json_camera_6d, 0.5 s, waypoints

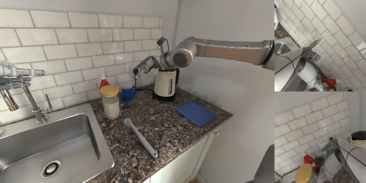R -6 -97 570, -82 50 29, 2 -48 88, 73, tips 9 -10 133, 16 112 134, 7 47 80, -11 43 71. L -345 -58 379, 49 -17 85, 85 -9 -51, 104, tips 9 10 133, 25 -112 135, 7 -113 135, -11 -113 131. Camera 466, 0 -88 -48
{"right": {"position": [-0.006, -0.097, 0.570], "rotation": [-0.576, -0.721, -0.385, 0.020, -0.484, 0.875], "gripper": 0.073, "thumb": [0.009, -0.010, 0.133], "index": [0.016, 0.112, 0.134], "middle": [0.007, 0.047, 0.080], "ring": [-0.011, 0.043, 0.071]}, "left": {"position": [-0.345, -0.058, 0.379], "rotation": [-0.167, -0.981, -0.103, 0.854, -0.092, -0.512], "gripper": 0.104, "thumb": [0.009, 0.010, 0.133], "index": [0.025, -0.112, 0.135], "middle": [0.007, -0.113, 0.135], "ring": [-0.011, -0.113, 0.131]}}

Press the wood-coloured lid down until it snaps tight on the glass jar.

{"right": {"position": [-0.007, -0.097, 0.568], "rotation": [-0.576, -0.721, -0.386, 0.020, -0.484, 0.875], "gripper": 0.073, "thumb": [0.008, -0.010, 0.133], "index": [0.016, 0.113, 0.134], "middle": [0.007, 0.047, 0.080], "ring": [-0.011, 0.043, 0.071]}, "left": {"position": [-0.345, -0.058, 0.379], "rotation": [-0.168, -0.980, -0.102, 0.854, -0.093, -0.512], "gripper": 0.104, "thumb": [0.009, 0.010, 0.133], "index": [0.025, -0.112, 0.135], "middle": [0.007, -0.113, 0.135], "ring": [-0.011, -0.113, 0.131]}}
